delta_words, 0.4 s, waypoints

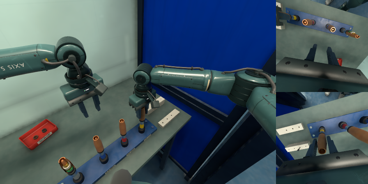R 19 438 376, 0 100 1, -75 0 -66, 32. L -162 327 294, 0 100 1, -75 0 -67, 34. Base. Camera 595, 0 64 77, 100 0 0

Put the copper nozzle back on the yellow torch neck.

R up 1 near 1 tipaway 0 open 25 L near 1 B500500500
